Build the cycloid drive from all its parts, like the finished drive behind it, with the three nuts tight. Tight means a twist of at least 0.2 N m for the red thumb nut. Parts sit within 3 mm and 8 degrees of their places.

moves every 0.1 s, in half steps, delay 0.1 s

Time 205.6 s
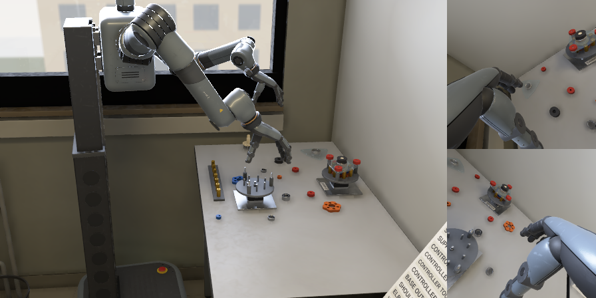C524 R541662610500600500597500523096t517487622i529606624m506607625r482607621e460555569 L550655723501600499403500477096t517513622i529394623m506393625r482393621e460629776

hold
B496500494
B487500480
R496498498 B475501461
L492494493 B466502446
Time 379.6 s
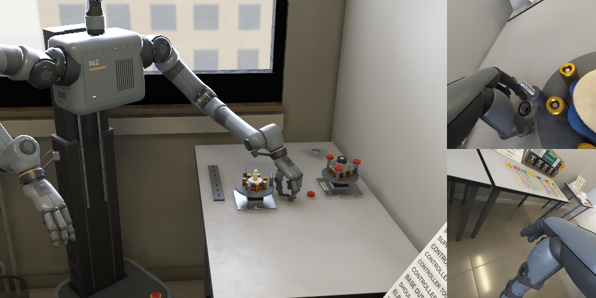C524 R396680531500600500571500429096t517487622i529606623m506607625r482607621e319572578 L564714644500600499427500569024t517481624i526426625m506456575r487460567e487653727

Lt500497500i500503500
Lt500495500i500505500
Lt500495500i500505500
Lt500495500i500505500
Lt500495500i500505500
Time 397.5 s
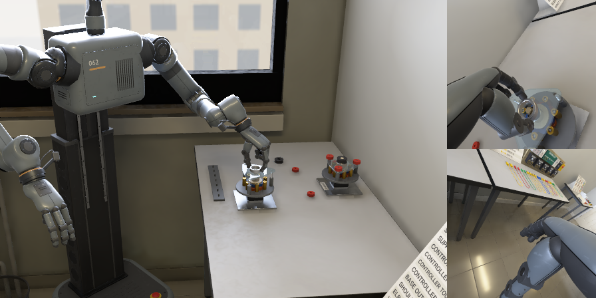C524 R396679531500600500571500429096t517487622i529606623m506607625r482607621e319572578 L535685641500600500409501540021t516480624i526429624m506456568r487459561e479656734

L501502502
L501506502
L500508500498500501500
L500508500
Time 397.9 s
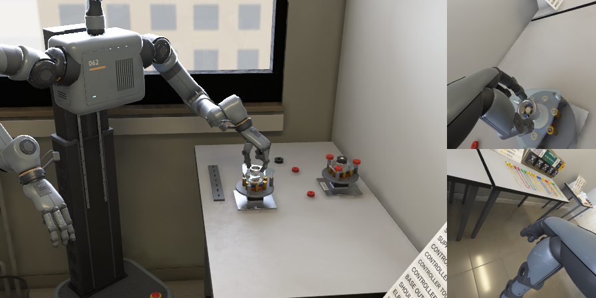C524 R396679531500600500571500429096t517487622i529606623m506607625r482607621e319572578 L536686641499600499409499540021t516480624i526429624m506456568r487459561e479656734

L500508500
L500510500
L500510500
L500510500
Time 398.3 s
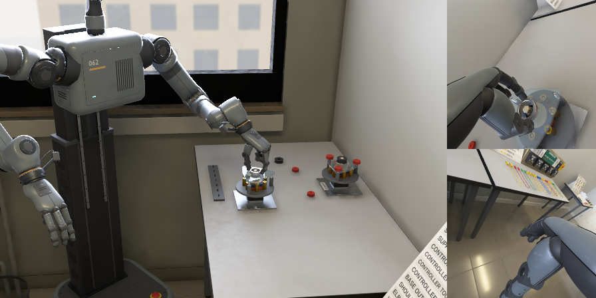C524 R396680531500600500571500429096t517487622i529606623m506607625r482607621e319572578 L536688641499600499409499540021t516480624i526429624m506456568r487459561e478656734

L500510500
L498508501
L498508501
L500510500
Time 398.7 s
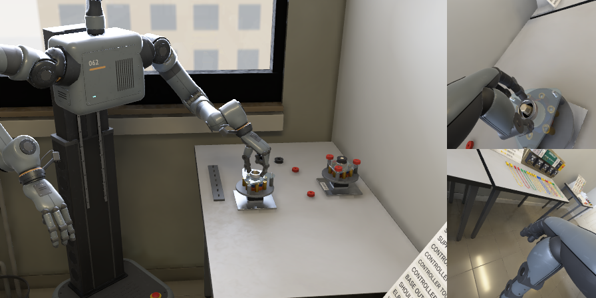C524 R396680531500600500571500429096t517487622i529606623m506607625r482607621e319572578 L536690641499600499409499540021t516480624i526429624m506456568r487459561e478656734

L500510500
hold
hold
hold
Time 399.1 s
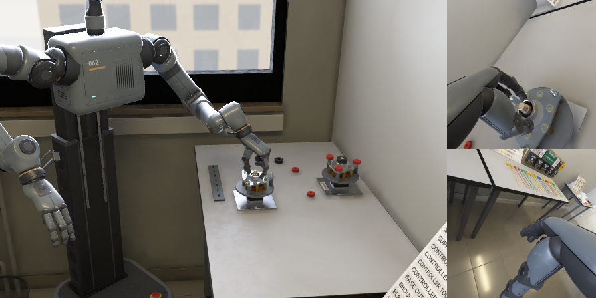C524 R396679531500600500571500429096t517487622i529606623m506607625r482607621e319572578 L535691641499600499409499540021t516480624i526429624m506456568r487459561e477657734

hold
hold
hold
hold
hold
hold
hold
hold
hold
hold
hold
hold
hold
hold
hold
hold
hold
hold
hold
Lt502496499r500500499
hold
hold
hold
hold
hold
hold
hold
hold
hold
hold
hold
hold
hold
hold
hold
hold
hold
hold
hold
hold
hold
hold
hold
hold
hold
Lt500496500i500503500
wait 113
Lt500498500i500502500
L500500500t500499500i500501500
Lt500501500i500499500
Lt500502500i500498500
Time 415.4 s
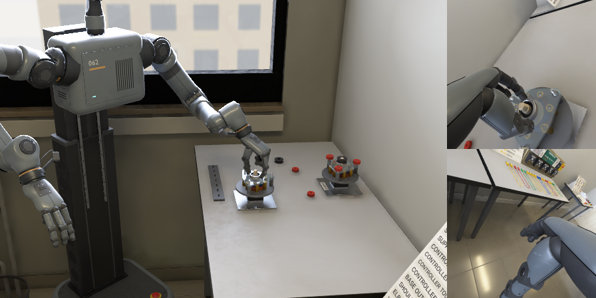C524 R396680531500600500571500429096t517487622i529606623m506607625r482607621e319572578 L535691641499600499409499540022t516480624i526428625m506456568r487459560e477657734

Lt500502500i500498500
L501496502t500503500i500497500
L501488502i500497500
L500476500m500500502r500500502
L499464498m500500504r500501504
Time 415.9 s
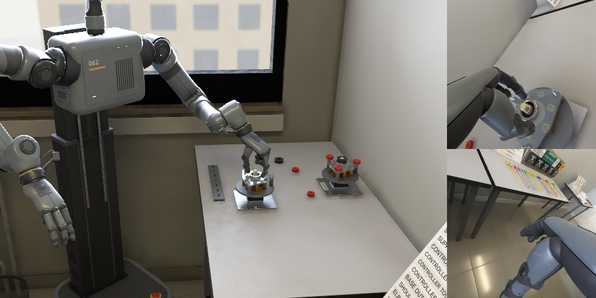C524 R396679531500600500571500429096t517487622i529606623m506607625r482607621e319572578 L535690642499600499409499540027t516484624i526425625m506456568r487459560e477656735

L500458500i500499500m500500505r500501505
L502464499m500500504
L502476499r500500502
L500488500
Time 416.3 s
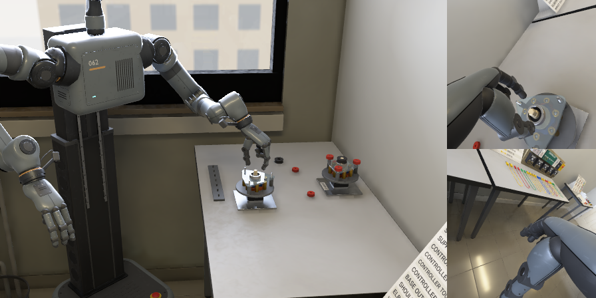C524 R396679531500600500571500429096t517487622i529606623m506607625r482607621e319572578 L535682641499600499409499540027t516484624i526424625m506456574r487460565e479656734

Lm500500501r500500501e505494506
hold
hold
hold
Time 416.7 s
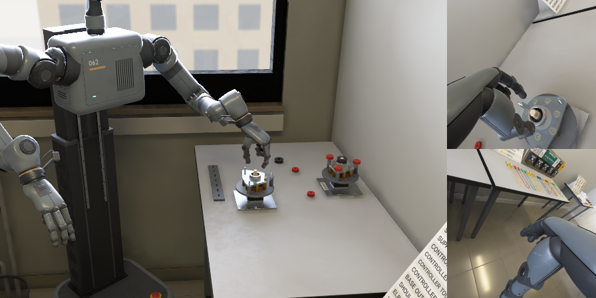C524 R396679531500600500571500429096t517487622i529606623m506607625r482607621e319572578 L535681641499600499409499540027t516484624i526424625m506456575r487460566e480655734

Lt500503500i500495501m500500504
Lt500512501i501486502m500495522
Lt500521500i502480501m500471543
Lt501524498i502477497m500448541
Lt501517497m500446523
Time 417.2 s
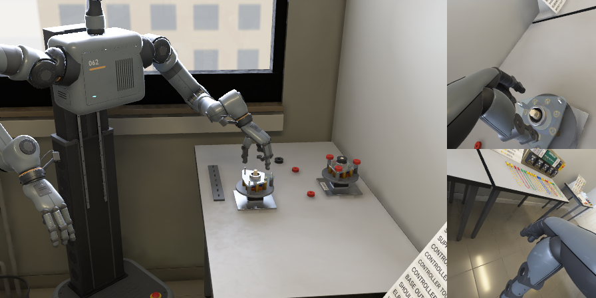C524 R396680531500600500571500429096t517487622i529606623m506607625r482607621e319572578 L535681641499600499409499540061t516500624i528405627m506440612r487460566e480655734

Lm500468505
Lm500484500
hold
hold
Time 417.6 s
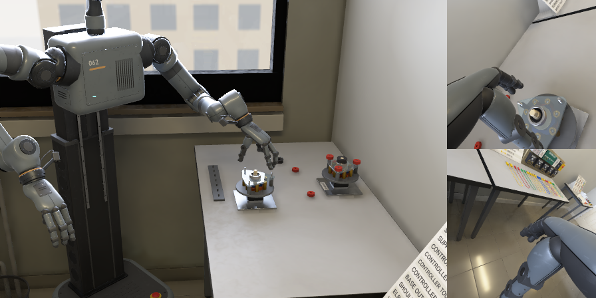C524 R396680531500600500571500429096t517487622i529606623m506607625r482607621e319572578 L535681641499600499409499540096t517513622i529397624m506395624r487460566e480655734

hold
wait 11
L515494503500502500500t500491502i500501501m500502500
L535490506t500485502i499507501m500508500
L562494508500504500500t500483501i499512500m500512500
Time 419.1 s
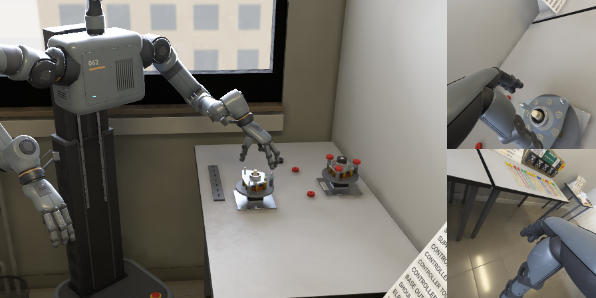C524 R396680531500600500571500429096t517487622i529606623m506607625r482607621e319572578 L538680642499600499409499541096t517508623i529397625m506394625r487460566e481654734

L583504512500506500500t500487500i499511500m500512500
L598516515499508498500t500489500i499510500m500512500
L601528516499510498500t500489500i499512500m500512500
L595544515499510498500t500490500i499511500m500512500
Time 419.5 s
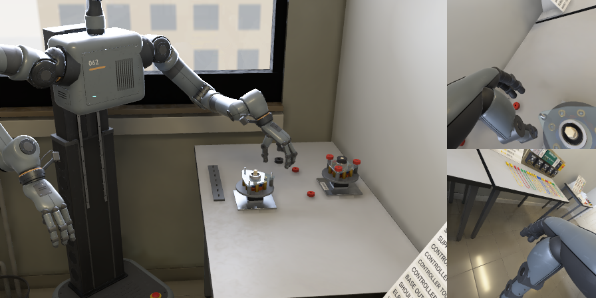C524 R396680531500600500571500429096t517487622i529606623m506607625r482607621e319572578 L555682645499600499411499546062t517490624i527412625m506410625r487460566e486651733

L589554514500510497500i499510500m500512500
L587562514500510497500i500505500m500505500
L584564514500510497500i500503500m500505500
L574566511499508498500t500498500i500502500m500501500r500500499
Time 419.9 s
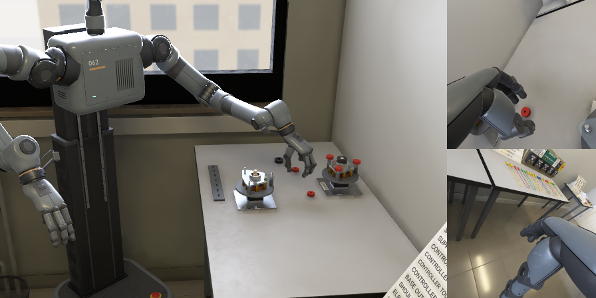C524 R396679531500600500571500429096t517487622i529606623m506607625r482607621e319572578 L575694648499600499415499553043t517482624i526424625m506422625r487460566e492648728

L562564508499506498500t499500500i500501500m500502500r500500501
L536556505t500498500i500502500m500502500r500500501
L514540502500502497500t500501500i500500499m500501500
L501522502
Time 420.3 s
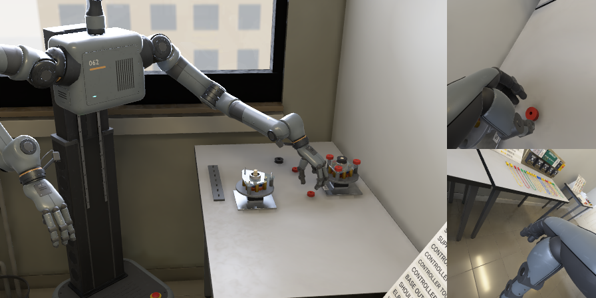C524 R396680531500600500571500429096t517487622i529606623m506607625r482607621e319572578 L586706650499600499417500556039t517481624i526426625m506425625r487460567e496647719

Lt500501500i500499500
hold
hold
L503514498t500498500i500502500m500501500
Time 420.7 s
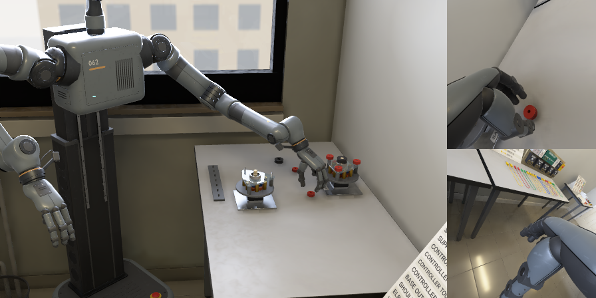C524 R396679531500600500571500429096t517487622i529606623m506607625r482607621e319572578 L586708650500600499417500556040t517482624i526425625m506425625r487460567e496647719

L506528495t500496500m500502500r500500499
L505532496500498500500t500499500m500501500
L502528499
L500518500
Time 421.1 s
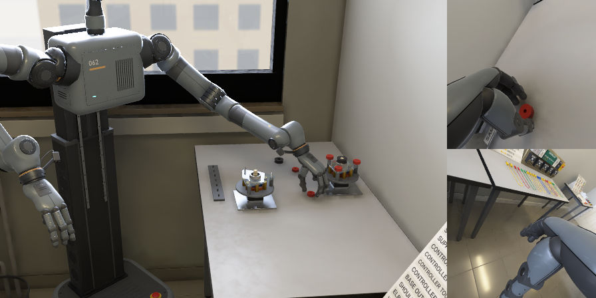C524 R396680531500600500571500429096t517487622i529606623m506607625r482607621e319572578 L587713649500600499417500555037t517480624i526426625m506426625r487460566e496648716

Lr500500501
hold
Lt500498500i500503500m500503500
Lt500495500i500505500m500505500
Lm500505500
